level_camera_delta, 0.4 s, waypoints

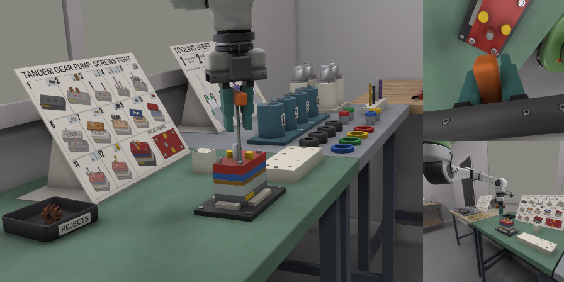R 35 171 915, 0 100 0, 98 0 19, 21. Base. Camera 1169, -1 21 98, 100 6 0

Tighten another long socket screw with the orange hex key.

R498490498500421500479 B500500500
